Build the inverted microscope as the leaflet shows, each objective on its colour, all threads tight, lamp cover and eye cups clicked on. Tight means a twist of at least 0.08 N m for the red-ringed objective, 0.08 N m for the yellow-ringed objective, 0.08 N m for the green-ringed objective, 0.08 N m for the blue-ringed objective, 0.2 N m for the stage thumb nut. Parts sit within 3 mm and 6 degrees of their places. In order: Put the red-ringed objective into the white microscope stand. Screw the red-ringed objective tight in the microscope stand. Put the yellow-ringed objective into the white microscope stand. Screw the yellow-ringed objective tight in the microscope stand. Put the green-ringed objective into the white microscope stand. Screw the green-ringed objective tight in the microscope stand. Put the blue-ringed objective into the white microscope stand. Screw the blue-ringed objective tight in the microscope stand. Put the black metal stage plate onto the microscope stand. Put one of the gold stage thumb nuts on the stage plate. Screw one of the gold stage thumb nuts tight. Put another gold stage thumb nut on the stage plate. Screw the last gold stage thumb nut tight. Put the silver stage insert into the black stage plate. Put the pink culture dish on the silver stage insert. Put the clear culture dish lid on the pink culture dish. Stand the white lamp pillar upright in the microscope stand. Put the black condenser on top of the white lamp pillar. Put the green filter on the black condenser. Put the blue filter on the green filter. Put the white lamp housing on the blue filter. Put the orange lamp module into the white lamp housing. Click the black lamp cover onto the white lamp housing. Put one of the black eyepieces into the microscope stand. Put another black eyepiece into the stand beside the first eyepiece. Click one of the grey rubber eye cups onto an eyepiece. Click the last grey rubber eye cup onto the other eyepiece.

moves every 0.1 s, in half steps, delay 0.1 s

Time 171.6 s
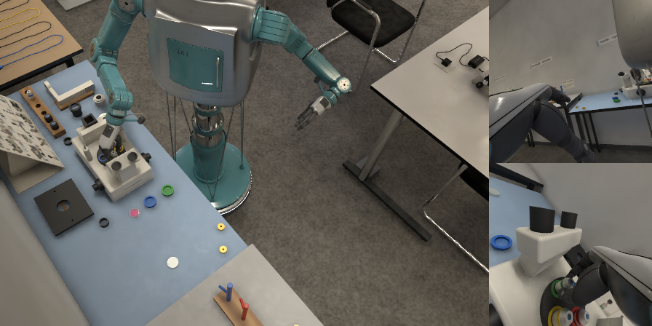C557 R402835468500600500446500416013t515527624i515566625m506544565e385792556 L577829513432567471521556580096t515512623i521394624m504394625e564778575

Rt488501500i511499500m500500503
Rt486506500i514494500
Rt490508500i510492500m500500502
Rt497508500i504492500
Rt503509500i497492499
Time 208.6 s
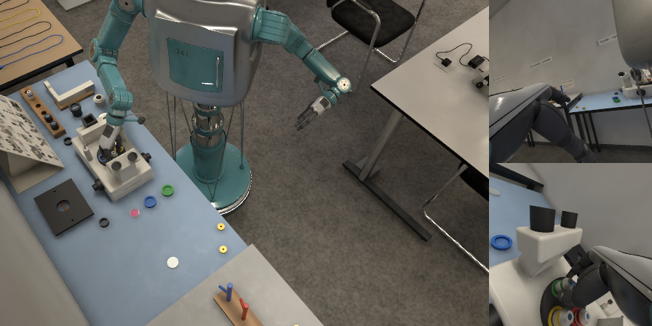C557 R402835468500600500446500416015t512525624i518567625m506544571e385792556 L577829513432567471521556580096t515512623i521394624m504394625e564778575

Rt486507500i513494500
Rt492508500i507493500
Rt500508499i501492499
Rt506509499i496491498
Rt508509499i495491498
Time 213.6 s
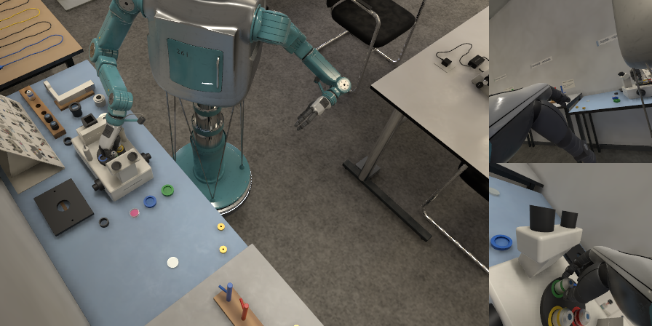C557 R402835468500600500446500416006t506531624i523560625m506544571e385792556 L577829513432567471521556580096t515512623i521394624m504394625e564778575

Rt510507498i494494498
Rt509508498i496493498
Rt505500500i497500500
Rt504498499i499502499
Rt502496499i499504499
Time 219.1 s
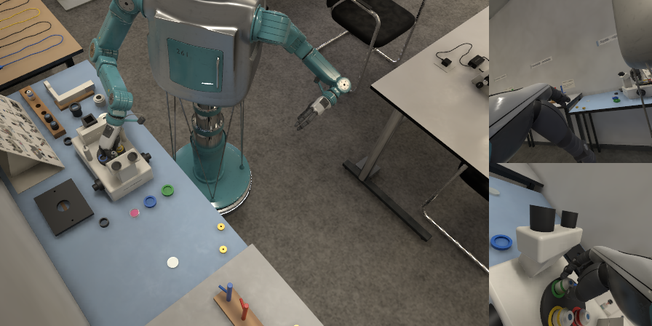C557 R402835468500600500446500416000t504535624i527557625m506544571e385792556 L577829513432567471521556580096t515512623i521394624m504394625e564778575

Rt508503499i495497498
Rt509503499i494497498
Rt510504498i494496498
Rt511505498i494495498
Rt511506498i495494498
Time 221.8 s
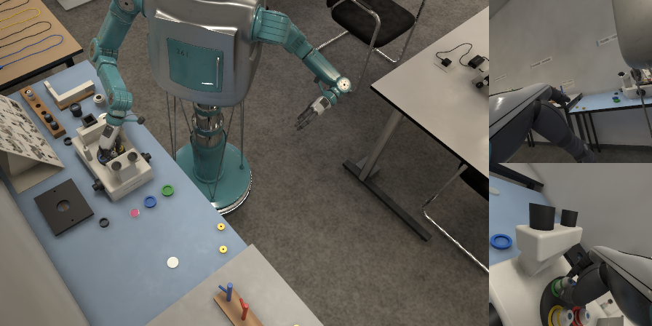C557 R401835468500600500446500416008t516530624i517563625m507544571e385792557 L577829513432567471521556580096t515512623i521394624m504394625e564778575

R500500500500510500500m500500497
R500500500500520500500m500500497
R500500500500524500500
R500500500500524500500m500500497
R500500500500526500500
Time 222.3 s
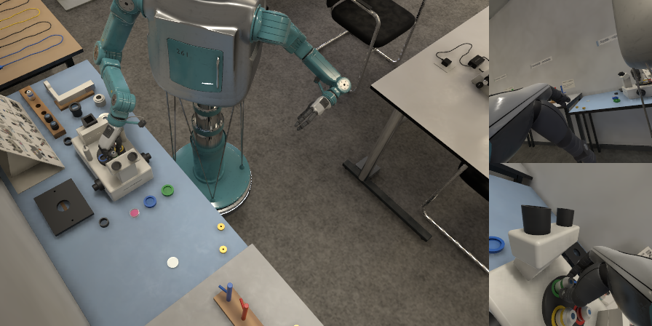C557 R402835468500600500434500425008t513530624i515563625m507544567e390795555 L577829513432567471521556580096t515512623i521394624m504394625e564778575

R500500500500524500500t505522492m500500497
R499500502500516500500
hold
Rt508522493m500501499
hold
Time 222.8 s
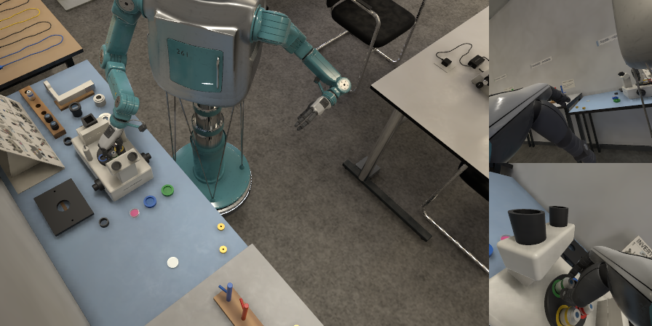C557 R402835468501600500426500433008t512530624i515563625m507544564e393796553 L577829513432567471521556580096t515512623i521394624m504394625e564778575

hold
R499500502502512501500
R499500502502522501500
R500500500500518500500
R499500502500508500500
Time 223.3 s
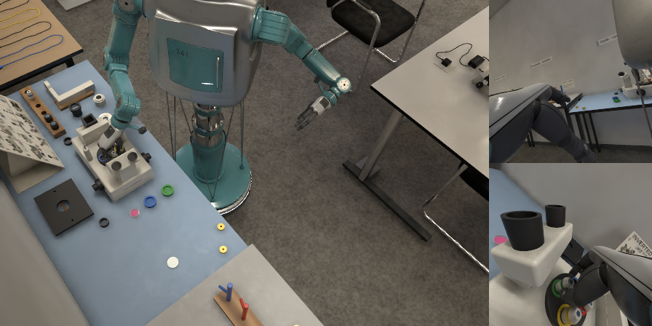C557 R402835468500600500420500440008t512530624i515562625m507545563e396797552 L577830513432567471521556580096t515512623i521394624m504394625e564778575

hold
Rt508523492i503480493
hold
Rt504512497i501490497
Rt499500500i500499500
Rt500499500i500501500
Rt500498500i500501500
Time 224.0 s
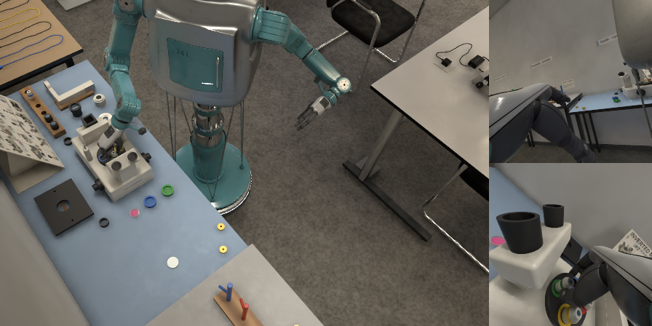C557 R401835468500600500419500442011t512528624i515564625m507545563e397798552 L577829513432567471521556580096t515512623i521394624m504394625e564778575

Rt500498500i500502500
Rt500498500i500502500
Rt501495500i500506500m500498503
Rt502496500m500499506
R501500498i500503500
Ri500501500m499500506
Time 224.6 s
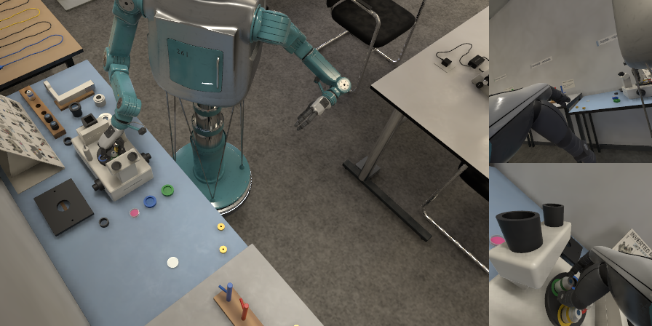C557 R401835469500600500419500442018t514523624i515570625m507544568e397798552 L577829513432567471521556580096t515512623i521394624m504394625e564778575

Rm499500506
Rm500500502
Rt501500500m500500502
Rm500500502
hold
R500498500
R499486502
R499472502
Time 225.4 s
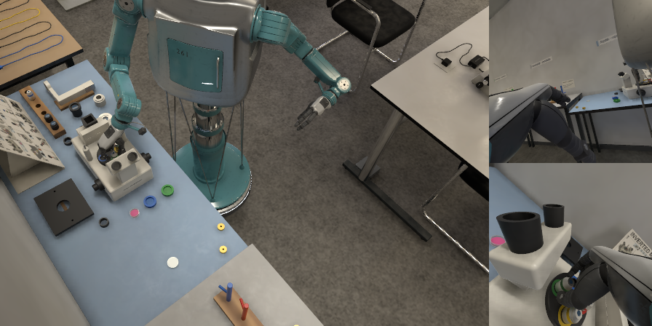C557 R401835468500600500419500442019t515523624i515571625m506543574e397798551 L577829513432567471521556580096t515512623i521394624m504394625e564778575

R499464502
R497462503e488494492
R482460515500502500500e478492503
R464458530500504500500
R443460550500506500500
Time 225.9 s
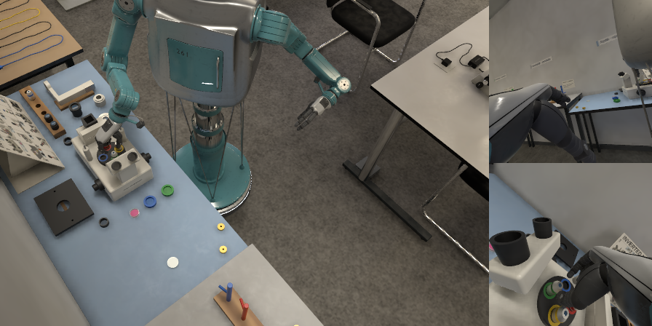C557 R400826470500600500418500442019t515523624i515571625m506543574e394796551 L577830513432567471521556580096t515512623i521394624m504394625e564778575

R427464564502508501500
R422470568502508501500
R422476566500508500500e452464572
R422486566500508500500e456458578
R422492568500508500500e465454583
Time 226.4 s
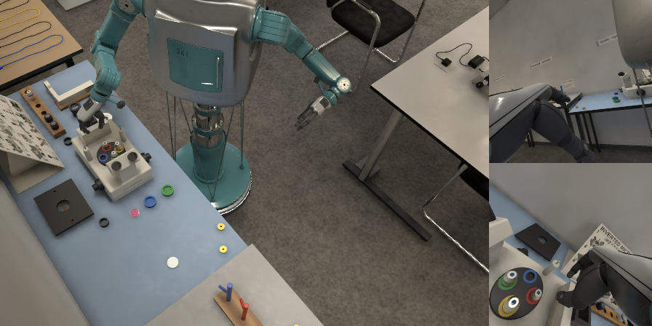C557 R382817486501600500415500448019t515523624i515571625m506543574e383790567 L577829513432567471521556580096t515512623i521394624m504394625e564778575

R419496570502510501500e475452585
R419498570502510501500
R419502570500508500500
R417508569499508502500
R417510571501510503500
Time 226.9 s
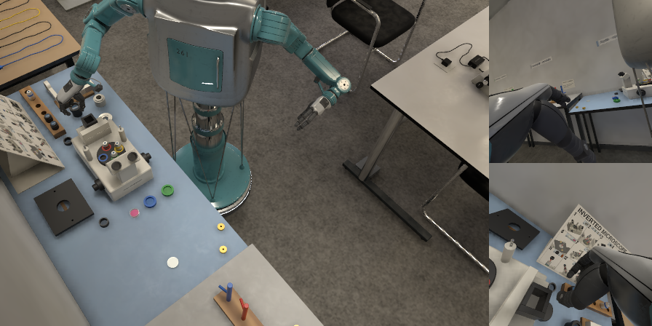C557 R359816506501600500411501455019t515523624i515571625m506543574e378775593 L577829513432567471521556580096t515512623i521394624m504394625e564778574

R417512571502510501500
R415514568500510500500e515470548
R416518566499510502500e514474539
R416522566499510502500e511480529
R417524564499508502500
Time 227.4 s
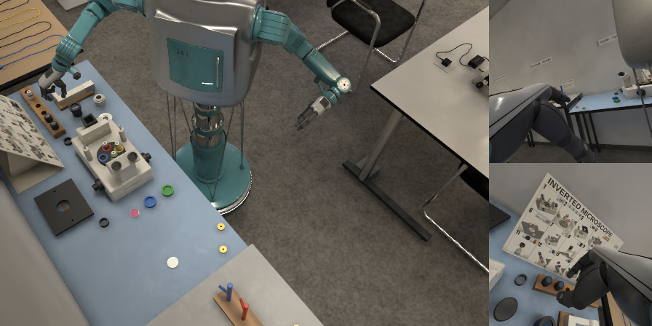C557 R336820524501600500407501463019t515523624i515571625m506543574e382768604 L577829513432567471521556580096t515512623i521394624m504394625e564778575

R417526564502508501500
R417528564502510501500
R415530562499508502500
R415534558499508502500e483488494
R416536554500508500500
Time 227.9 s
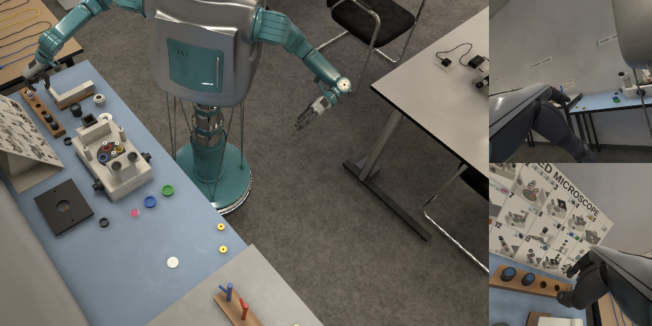C557 R314828541501600500405501470019t515523624i515571625m506543574e380765605 L577829513432567471521556580096t515512623i521394624m504394625e564778575

R422536549500506500500
R436534539501506503500
R455528527
R478516514
hold
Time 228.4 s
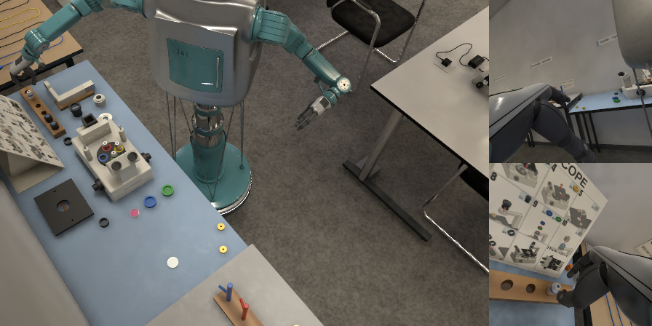C557 R297836552501600500403501475019t515523624i515571625m506543574e375764601 L577829513432567471521556580096t515512623i521394624m504394625e564778575

hold
R500500500
hold
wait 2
R497522497t500495500i500505500
R494542494
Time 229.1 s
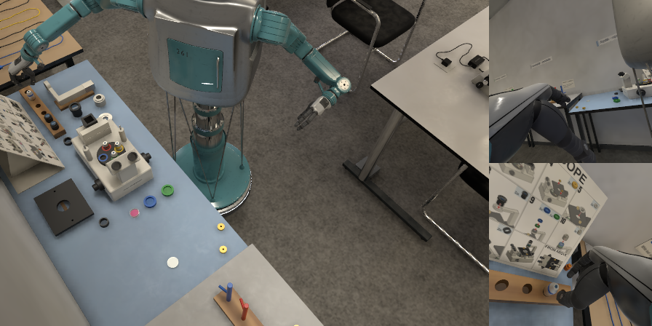C557 R297837552500600500403500475019t515523624i515571625m506543574e374765600 L577829513432567471521556580096t515512623i521394624m504394625e564778575

R494546494498500499500i500504500
R495540496
R499534497
R501528498
R500522500
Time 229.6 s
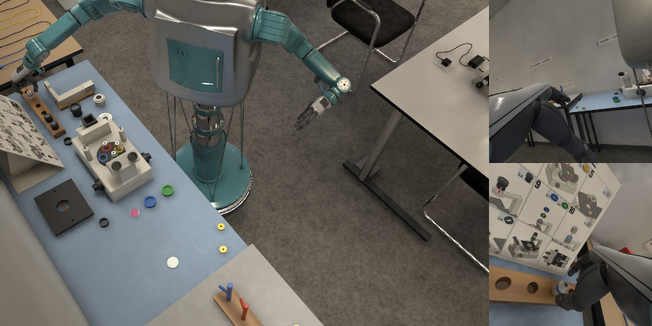C557 R295848551501600499403500475026t515518624i515575625m506543574e374770594 L577829513432567471521556580096t515512623i521394624m504394625e564778575

R499518502
hold
hold
hold
R501500503t500505500i500496500
hold
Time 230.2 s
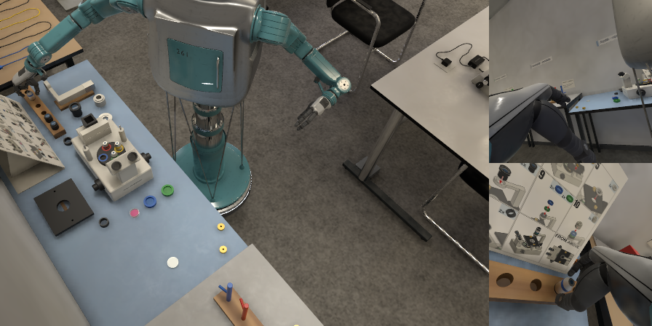C557 R295851551500600499403500475026t515518624i515575625m506543574e374771593 L577829513432567471521556580096t515512623i521394624m504394625e564778575

R501500503i500496500
Rt500504500i500496500
Rt500503500i500496500
Rt500503500i500496500
Rt500503500i500496500
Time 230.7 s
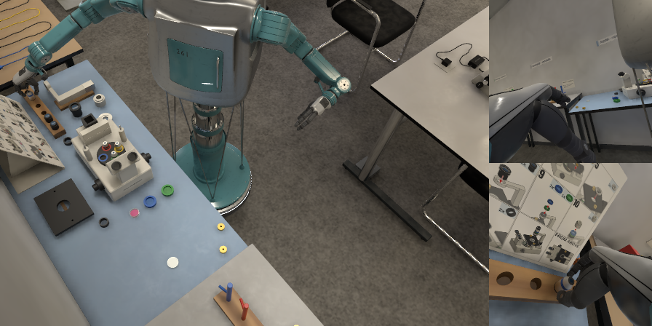C557 R296851551500600499403500475016t515525624i515569625m506543574e374771593 L577829513432567471521556580096t515512623i521394624m504394625e564778575

Rt500504500i500496500
Ri500496500
Rt500504500i500495500
Rt500504500i500501500
Rt499500500i500498500
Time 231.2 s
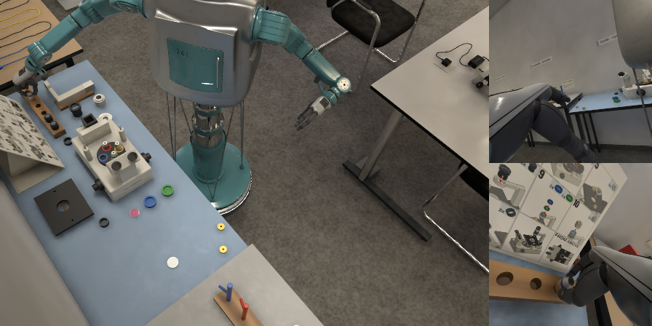C557 R296851551500600499403500475010t515529624i515565626m506543574e374771593 L577829513432567471521556580096t515512623i521394624m504394625e564778575

Rt500505498i500493498m500500499
Rt501511497i502486496m500500497
Rt501515496i502484495
Rm500500497
R500500500t502515495i502485495m500500497
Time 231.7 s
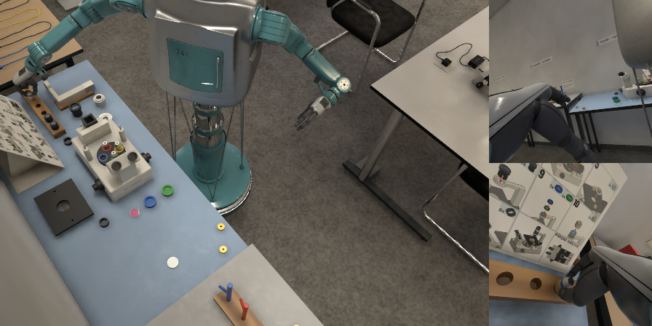C557 R296851551500600499403500475008t515530624i515563625m506544571e374771593 L577829513432567471521556580096t515512623i521394624m504394625e564778575

Rm500500497
R500498500m500500497
R500484500m500500497
R504468495
R510460476t501514496m500500497
R519460458
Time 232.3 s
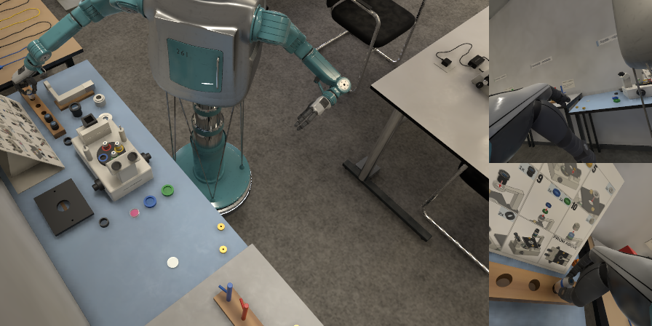C557 R296847551500600500403500475008t515530624i515563625m506544567e375769596 L577829513432567471521556580096t515512623i521394624m504394625e564778575

R533456440m500500497e502498505
R547450430500498500500
R557450431500488500500
R562454435500478500500m500501499
R568454437501472498500
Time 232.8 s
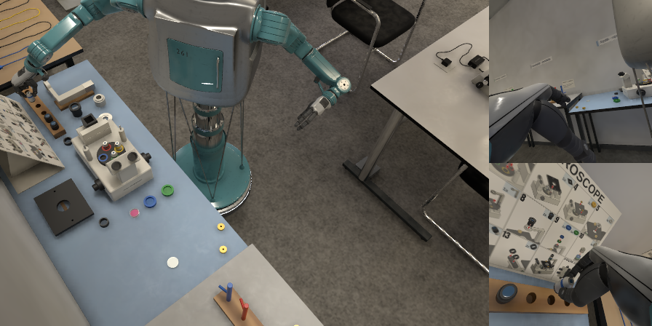C557 R307834534500600500405500469008t515530624i515563625m506544564e376769598 L577829513432567471521556580096t515512623i521394624m504394625e564778575

R572450438501468498500
R578452440500466500500e492478510
R584458440500466500500e489478507
R585462442499466497500
R585462444499464497500
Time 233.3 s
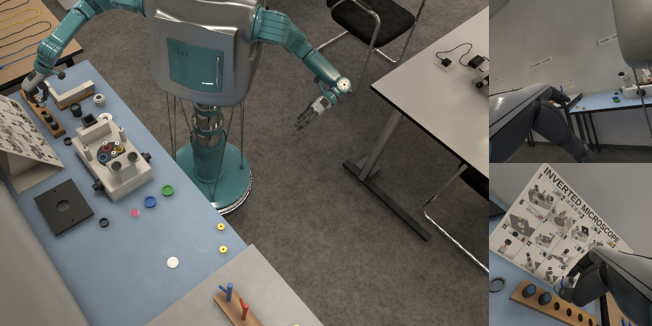C557 R328822518500600500418500443009t515530624i515563625m506545563e374764600 L577830513432567471521556580096t515512623i521394624m504394625e564778574

R586462447501464498500
R589466450501464498500
R588468448500464500500
R588472446500464500500e467482472
R586474441499466497500e459480459
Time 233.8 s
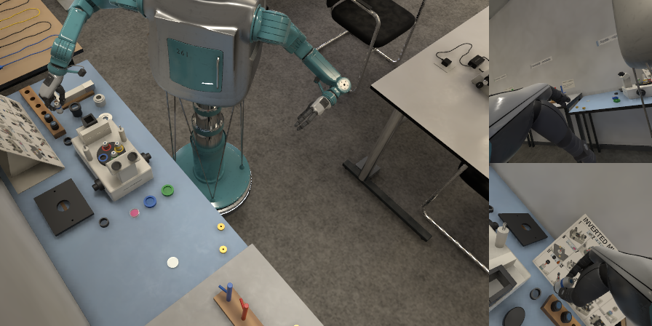C557 R351813504499600500440500420009t515530624i515563625m506545563e368760596 L577829513432567471521556580096t515512623i521394624m504394625e564778575

R586478439499466497500
R588484435501468498500
R588492435500470500500
R581504435498474499500
R576518433499480497500
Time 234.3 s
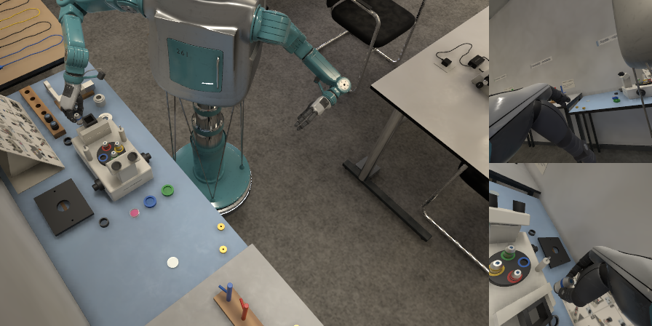C557 R374809487499600501466501406009t515530624i515563625m506545563e358760577 L577829513432567471521556580096t515512623i521394624m504394625e564778574

R566540432
R554558430498496499500
R538572443
R524576462
R511566480
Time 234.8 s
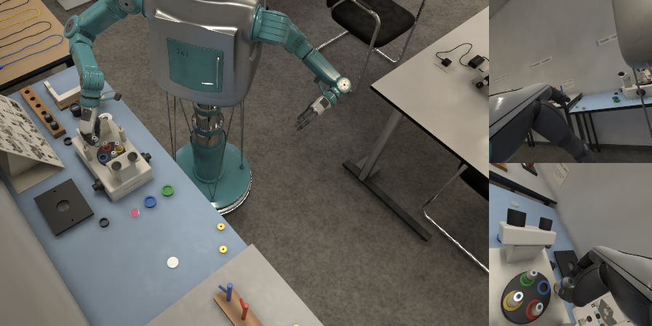C557 R388823471500600501473501404009t515530624i515563625m506545563e369779562 L577829513432567471521556581096t515512623i521394624m504394625e564778575

R505548491
R501526498
R500508500500500500500
R500500500
hold
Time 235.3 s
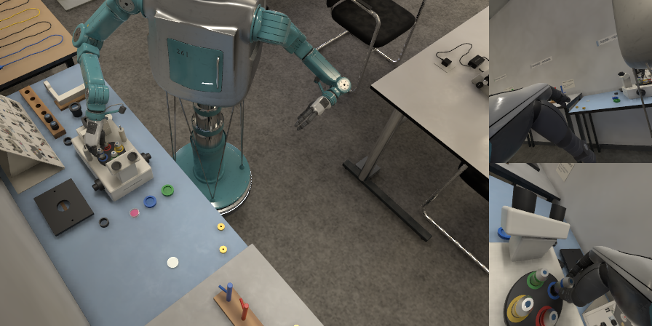C557 R389832469500600500473500404009t515530624i515563625m506545563e372782562 L577829513432567471521556580096t515512623i521394624m504394625e564778575

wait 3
R499500502
R501504503
R501506503
R501508503501500498500
R501506503
R500506500
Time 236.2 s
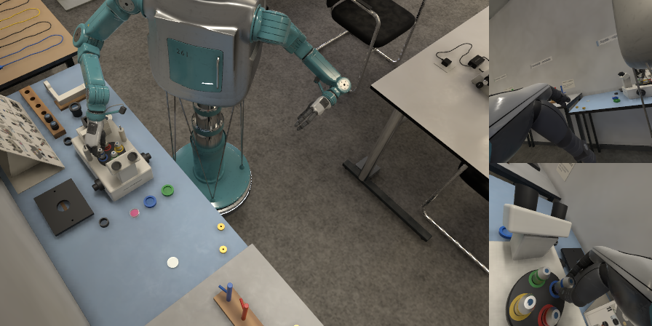C557 R390833469501600500473501404009t515530624i515563625m506545563e372782562 L577829513432567471521556580096t515512623i521394624m504394625e564778574

hold
R500504500
hold
R500502500
hold
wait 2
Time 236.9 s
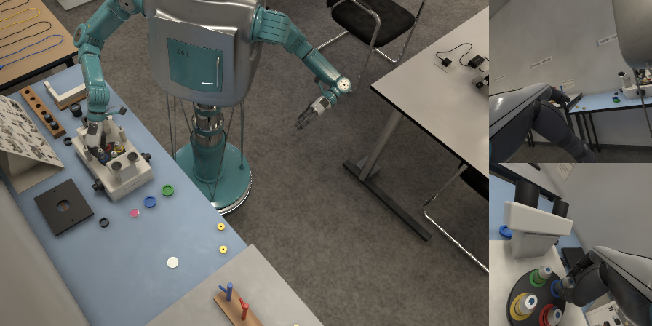C557 R390834469501600500473501404009t515530624i515563625m506545563e372782562 L577829513432567471521556580096t515512623i521394624m504394625e564778574

hold
Rt500503499i500497499m500500501
Rt500496500i500504500m500500502
Rt499495500i502504500m500500503
Rt494498500i507502500m500500503
Rt488502500i511498500
Rt486506500i513494500m500500502
Rt490508500i509493500
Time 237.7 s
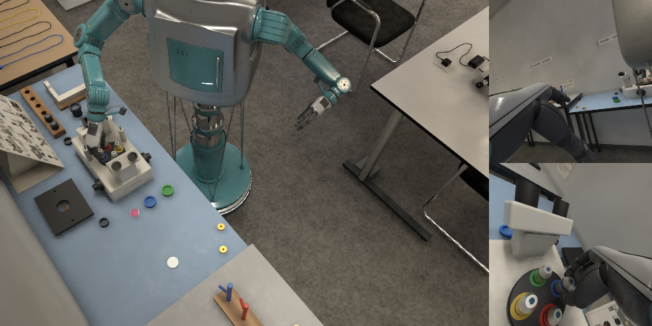C557 R390834469501600500473501404011t504528624i526565625m506545567e372782562 L577829513432567471521556580096t515512623i521394624m504394625e564778574

Rt497508500i503493500m500500502
Rt504509500i497492499
Rt507509499i495491498
Rt507505500i495494498
Rt507504499
